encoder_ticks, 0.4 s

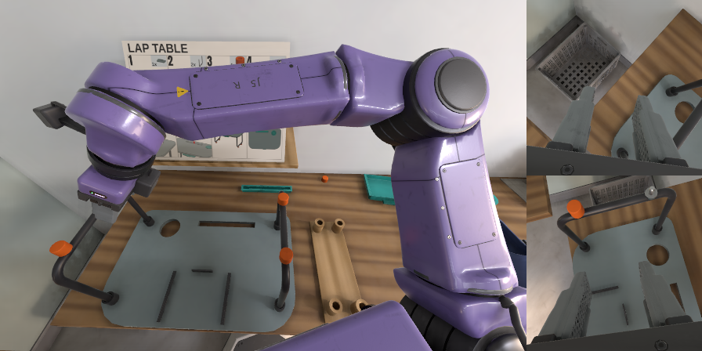R joints 132 10 85 98 102 66 2, 385 170 347, 21 52 -83, 93 -37 1, 50. L joints 131 99 86 127 43 119 0, 420 433 323, 55 14 -82, 25 -97 0, 40. Torso joints 705. Base. Head -16 47. Camera 127 -21 621, 66 -19 -73, -28 -96 0
3545,2166,3018,3159,3204,2796,2073,50,3534,3173,3027,3499,2538,3405,2046,40,705,0,0,2048,1865,2582

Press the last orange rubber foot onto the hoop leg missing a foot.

3617,2413,2960,3354,3180,2876,2123,50,3534,3173,3027,3499,2537,3405,2047,40,705,0,0,2048,1866,2582
